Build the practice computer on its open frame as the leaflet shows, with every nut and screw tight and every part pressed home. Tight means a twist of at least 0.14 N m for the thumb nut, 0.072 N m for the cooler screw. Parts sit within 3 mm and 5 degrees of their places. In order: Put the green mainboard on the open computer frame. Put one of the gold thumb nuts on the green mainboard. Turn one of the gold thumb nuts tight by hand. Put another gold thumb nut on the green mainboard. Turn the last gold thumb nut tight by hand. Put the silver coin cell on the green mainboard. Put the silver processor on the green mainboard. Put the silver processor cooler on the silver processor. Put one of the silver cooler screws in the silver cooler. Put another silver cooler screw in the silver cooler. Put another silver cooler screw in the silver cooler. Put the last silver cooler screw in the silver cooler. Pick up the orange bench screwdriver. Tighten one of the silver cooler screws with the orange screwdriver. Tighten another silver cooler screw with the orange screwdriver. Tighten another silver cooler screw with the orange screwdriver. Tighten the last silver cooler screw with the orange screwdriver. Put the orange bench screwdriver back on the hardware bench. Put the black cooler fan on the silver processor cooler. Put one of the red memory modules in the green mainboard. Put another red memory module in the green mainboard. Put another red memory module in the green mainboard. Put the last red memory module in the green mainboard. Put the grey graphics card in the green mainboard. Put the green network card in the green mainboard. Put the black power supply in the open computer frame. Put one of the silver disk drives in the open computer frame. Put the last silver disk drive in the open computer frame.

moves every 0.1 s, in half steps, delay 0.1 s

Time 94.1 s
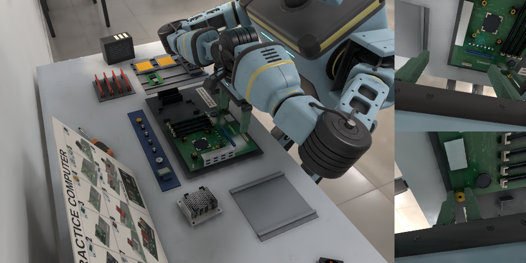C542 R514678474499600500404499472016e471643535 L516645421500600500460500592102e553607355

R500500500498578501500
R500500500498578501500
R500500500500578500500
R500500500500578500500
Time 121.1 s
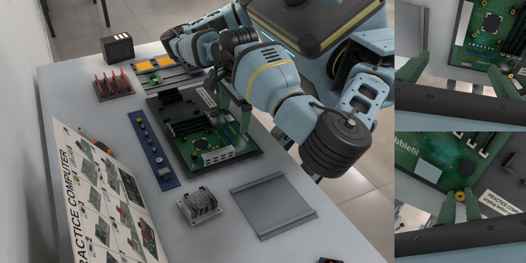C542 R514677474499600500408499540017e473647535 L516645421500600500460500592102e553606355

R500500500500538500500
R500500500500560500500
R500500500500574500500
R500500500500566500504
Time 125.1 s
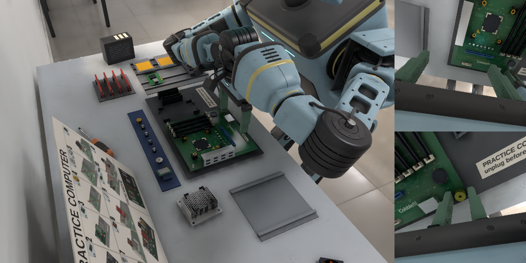C542 R514677474499600499475500597027e474650535 L516645421500600500460500591102e553606355

R500500500501438502500
R500500500500440500500
R500498500500440500500
R500500500502440499500
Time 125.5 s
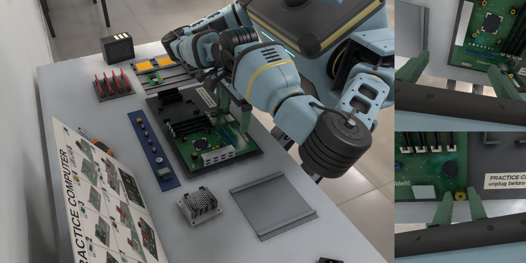C542 R514677474499600500434500575027e473647535 L516645421500600500460500592102e553606355

R500500500502440499500
R499500498500438500500
R500500500500438500500
R500500500500440500500
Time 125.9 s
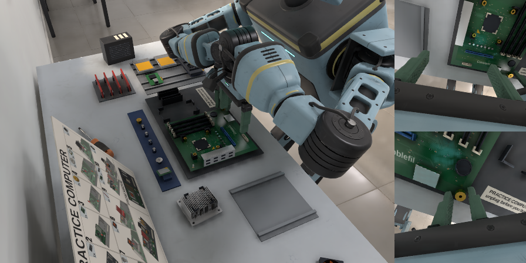C542 R514677474499600500407499537027e472645535 L516645421500600500460500592102e553606355

R500500500500440500500
R500500500500440500500
R500500500500440500500
R500500500500438500500
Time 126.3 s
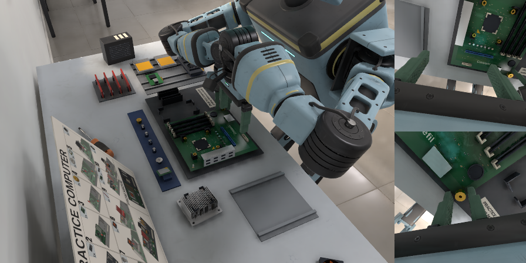C542 R514677474499600500400499492027e471642535 L516645421500600500460500592102e553606355

R498500501501438502500
R498500501501440502500
R500500500500440500500
R500500500500440500500
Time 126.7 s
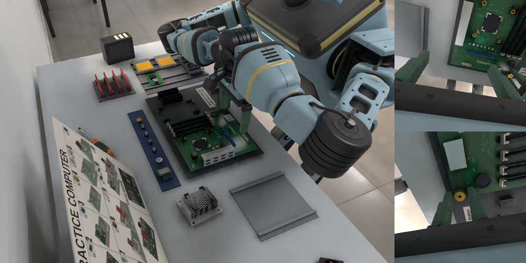C542 R514677474498600500415498448027e470640535 L516645421500600500460500591102e553606355

R500500500502440499500
R500500500502438499500
R500500500500438500500
R500500500500440500500
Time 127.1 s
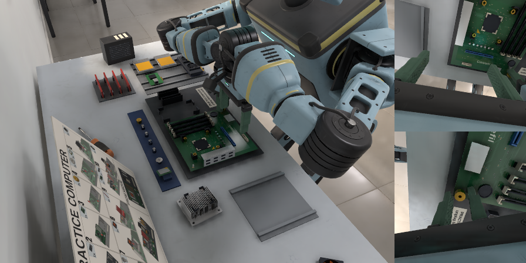C542 R514677474499600500447499415027e470638535 L516645421500600500460500591102e553606355

R500500500500454500500
R500500500500478500500
hold
hold
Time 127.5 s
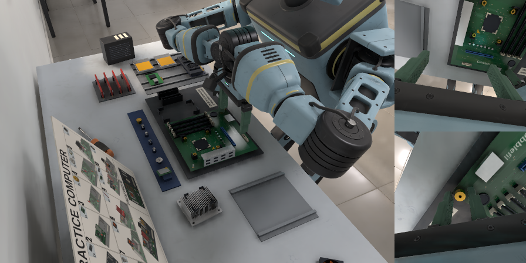C542 R514677474499600499472499404027e469637536 L516645421500600500460500591102e553606355

hold
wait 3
R500500500500500500495
hold
R500500500500500500495
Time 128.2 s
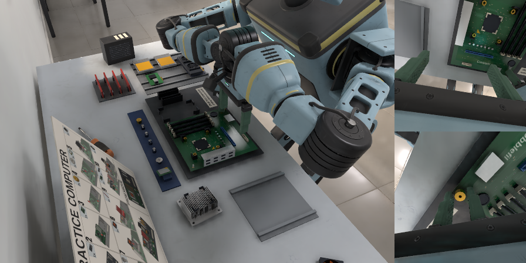C542 R514677474499600499472499404022e469637536 L516645421500600500460500591102e553606355

hold
R500500500500500500495
hold
R500500500500500500495
R500500500500500500504
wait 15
R500500500500518500500
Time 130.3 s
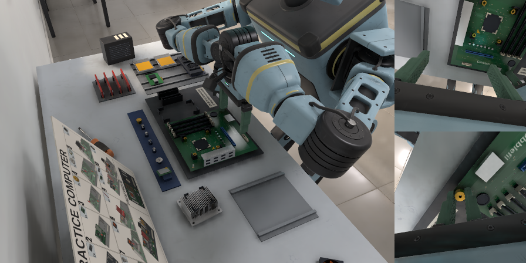C542 R514677474499600499472499404017e469637536 L516645421500600500460500591102e553606355

R500500500500550500500
R500500500500570500500
R500500500498578501500
R500500500498580501504
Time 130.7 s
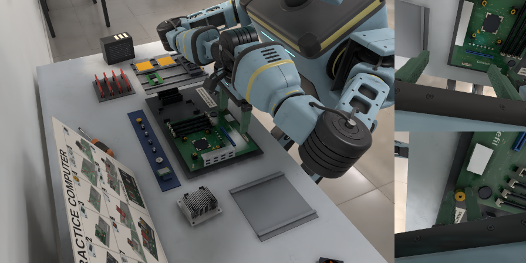C542 R514677474499600500432499427018e470639535 L516645421500600500460500592102e553606355

R500500500500580500500
R500500500499566498500
R500500500500544500500
R500500500500532500500
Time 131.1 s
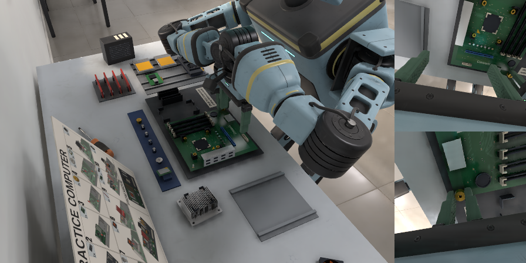C542 R514677474499600500406499467017e471642535 L516645421500600500460500592102e553606355

R500500500500528500500
R500500500498526501500
R500500500498526501500
R500500500500526500500
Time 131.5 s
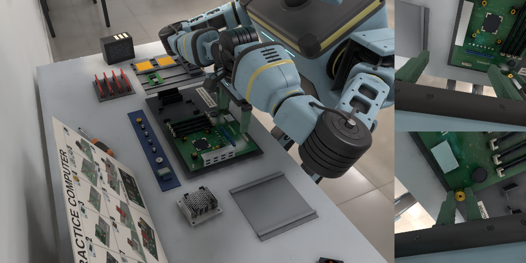C542 R514677474499600499401499487017e471643535 L516645421500600500460500592102e553606355

R500500500500526500500
R500500500500526500500
R500500500500490500500
R500500500500478500500
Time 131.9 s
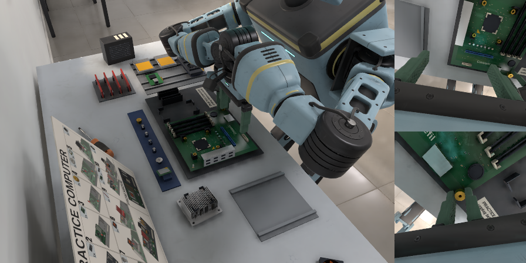C542 R514677474499600500400499496018e472644535 L516645421500600500460500592102e553606355

hold
hold
hold
R500500500500500500515
R500500500500500500509
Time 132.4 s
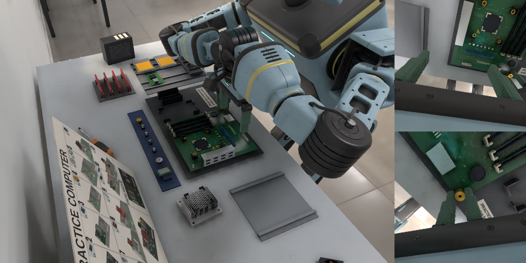C542 R514677474499600499400499492018e472644535 L516645421500600500460500591102e553606355

hold
hold
hold
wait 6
R500500500500486500500
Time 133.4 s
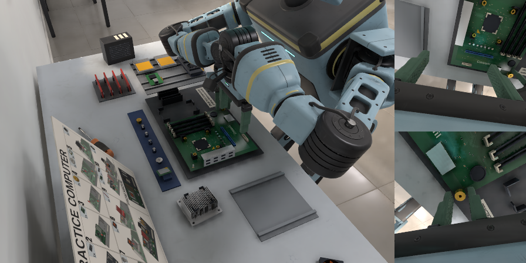C542 R514677474499600499400499492026e472644535 L516645421500600500460500591102e553606355

R500500500500462500500
R500500500500446500500
R500500500500440500500
R500500500500438500500
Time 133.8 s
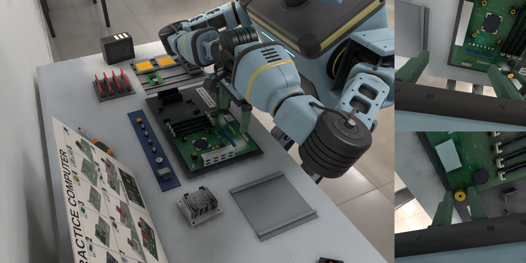C542 R514677474499600499407499462026e471642535 L516645421500600500460500591102e553606355

R500500500501438502500
R500500500501452502500
R500500500500478500500
hold
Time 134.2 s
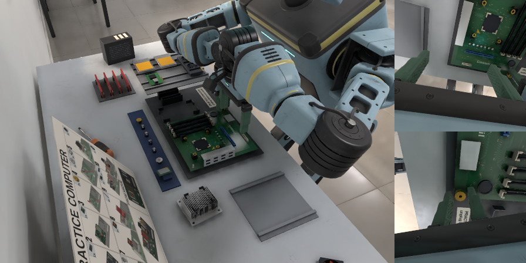C542 R514677474498600499429498430026e470640535 L516645421500600500460500591102e553606355

hold
hold
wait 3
R500500500500500500474
hold
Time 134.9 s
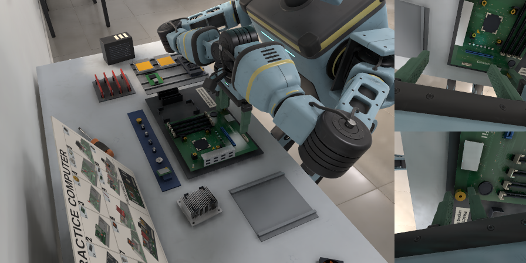C542 R514677474499600499429498430025e470640536 L516645421500600500460500592102e553606355

hold
hold
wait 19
R502500499500504500500
R502500499500514500500
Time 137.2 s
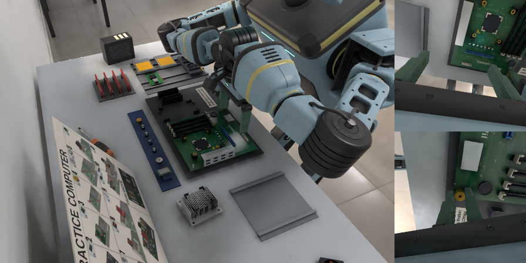C542 R514677474499600499428499431017e470640535 L516645421500600500460500592102e553606355

R500500500500520500500
R500500500500518500500
R500500500500514500500
R500500500500510500500
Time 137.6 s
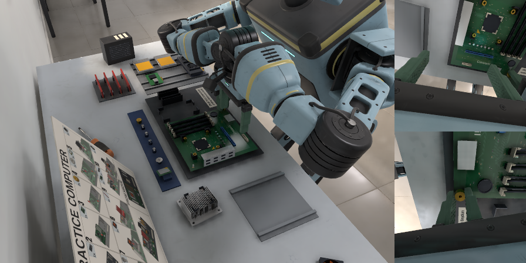C542 R514677474499600500420499440017e471641535 L516645421500600500460500591102e553606355

R500500500500508500500
R500500500500508500500
R500500500500506500500
R500500500500506500500
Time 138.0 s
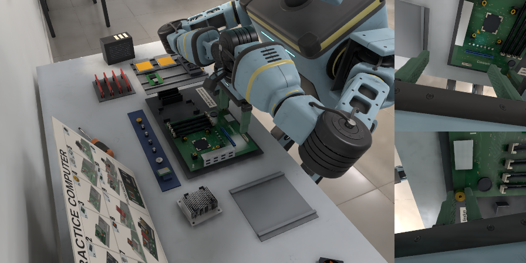C542 R514677474499600500417499445017e471641535 L516645421500600500460500592102e553606355

R500500500500508500500
R500500500500508500500
R500500500500510500500
R500500500500516500500
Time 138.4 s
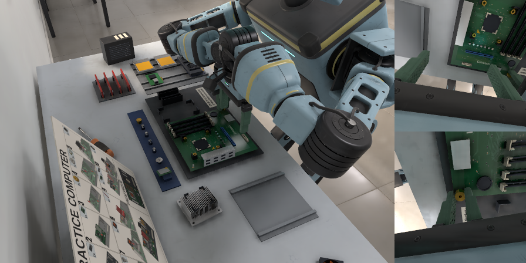C542 R514677474499600500413499450017e471642535 L516645421500600500460500592102e553606355

R500500500498520501500
R500500500498522501500
R500500500500520500500
R500500500500520500500
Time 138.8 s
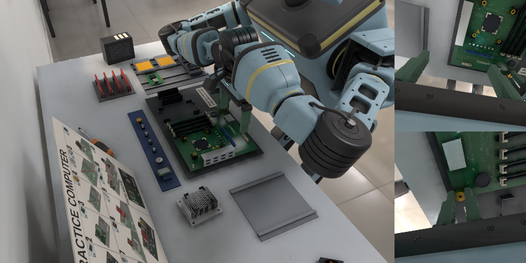C542 R514677474499600500407499464016e471643535 L516645421500600500460500592102e553606355

R500500500500520500500
R500500500500514500500
R500500500500494500500
hold
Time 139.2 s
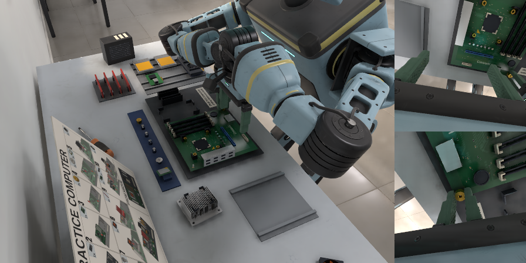C542 R514677474499600500405499470016e471643535 L516645421500600500460500592102e553606355

hold
hold
hold
R500500500500500500515
R500500500500500500510
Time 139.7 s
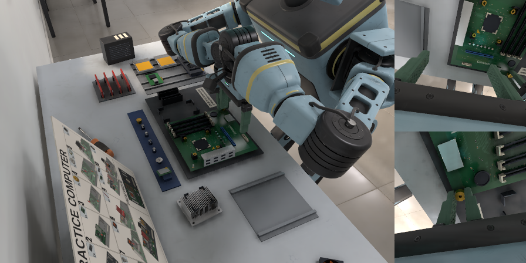C542 R514677474499600500405499469026e471643535 L516645421500600500460500592102e553606355

hold
hold
hold
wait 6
R500492500e496488498 L501500497
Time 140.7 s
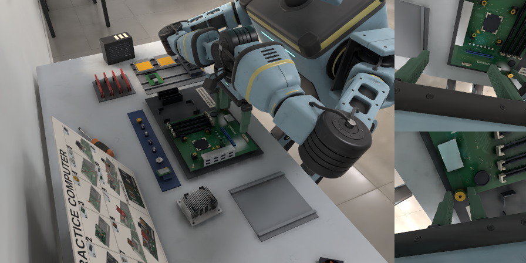C542 R514677474499600500405499468026e471643535 L516645421500600500460500592102e553606355

R500480500500500500503e490472495 L502500492500500500503
R500468500e487454494 L506500487
R498458501500498500503e485440495 L509500483500500500495
R493454500500492500500e484434500 L510500478
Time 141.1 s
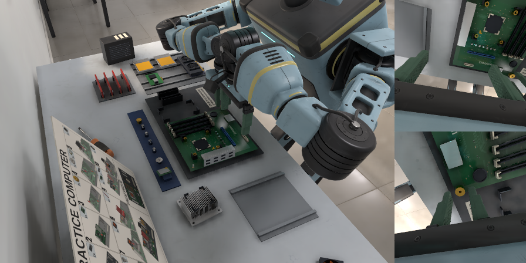C542 R513671474499600500405498468030e468633534 L517645418500600500460500591100e556607353

R486460499500486500500e488438507 L512502474500500500495
R473474498500478500500e491444520 L513500471
R463490497502472499500e494456525 L512498469
R460498496502468499500 L513500471
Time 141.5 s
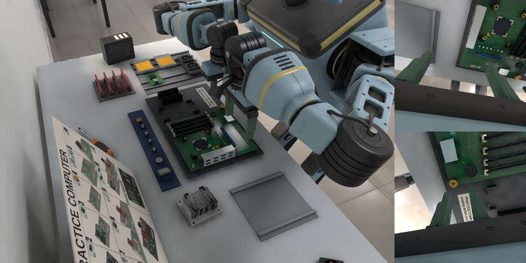C542 R508665474499600500412499453030e466621537 L520645412500600500460500591095e563607350

R460498496500468500500 L513502471500500500495
R460498496500468500500 L515500470
R460498496500468500500 L515498470
R461500498500466500500 L515498470
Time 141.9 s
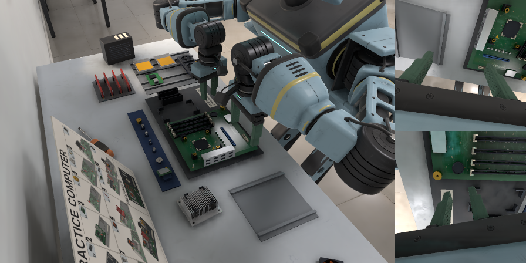C542 R499664473499600500426499433030e466621542 L523645405500600501460499591090e570608346

R460500499500468500500 L514500468499500498495
R458498497500468500500 L514500468
R459498494500466500500 L512500469500500500500
R457498495500466500500 L513500471
